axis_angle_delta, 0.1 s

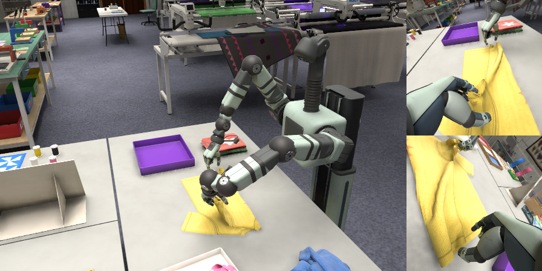R 448 -143 52, -13 -4 -99, 92 37 -14, 27, tips 12 12 104, 13 65 105, 5 37 62, -8 34 56. L 526 161 88, -58 0 -82, -41 86 29, 46, tips 13 -10 105, 18 -68 106, 3 -69 105, -11 -69 102. Base. Camera 896 1185 893, -26 -86 -44, -95 30 -3

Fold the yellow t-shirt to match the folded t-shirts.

right position: -0.3 0.1 -0.9; rotation: -0.33 -0.27 -0.90 1.7; gripper: 2.2; thumb: 0.0 0.3 0.0; index: 0.0 -0.4 0.0; middle: 0.0 0.0 0.1; ring: 0.0 0.0 0.1
left position: 0.0 0.0 0.0; gripper: 4.6; thumb: 0.0 0.0 0.0; index: 0.0 0.0 -0.1; middle: 0.0 0.1 0.0; ring: 0.0 0.0 0.0
base: 0.0 0.0 0.0
